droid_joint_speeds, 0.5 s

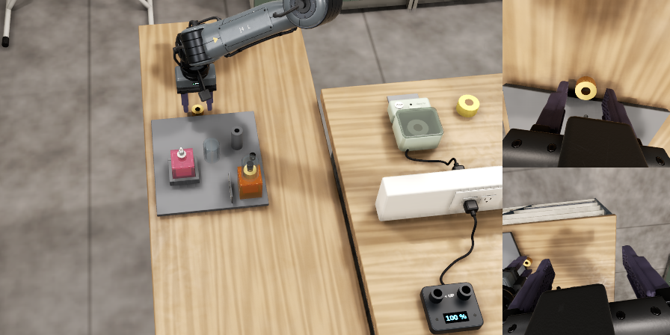R joints 16 -9 -32 81 6 -99 27, 463 17 260, 0 0 -100, 0 -100 0, 94. L joints 12 31 -45 69 -44 -45 -15, 347 261 35, 0 0 -100, -100 9 0, 48. Torso joints 771. Base. Camera 491 1451 1474, -13 -56 -82, -98 21 1

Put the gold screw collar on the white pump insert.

[0.00, 0.00, 0.00, 0.00, 0.00, 0.00, 0.00, 0.00, 0.04, -0.06, -0.05, -0.18, 0.11, 0.08, -0.10, 0.49, 0.000, 0.000, 0.000, 0.000]
